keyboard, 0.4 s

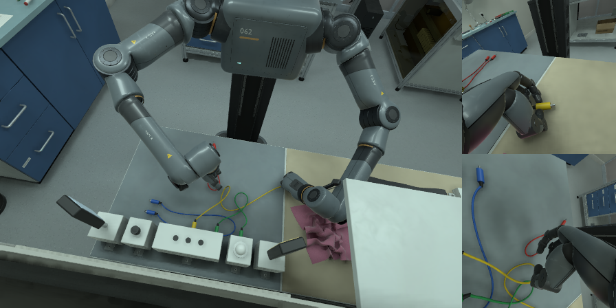R -4 713 297, 44 86 -26, -40 45 80, 11, tips 17 27 107, 26 66 109, 6 44 75, -13 40 66. L 303 795 330, 27 95 17, 66 -5 -75, 4, tips 18 -29 107, 25 -55 109, 6 -44 74, -13 -40 67. Base. Camera 793, 6 86 50, 100 -7 0

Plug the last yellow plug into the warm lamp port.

R> x1 L> r16 x4 thumb 0 -6 -2 index -1 6 -3 middle 0 0 -5 ring 0 0 -4
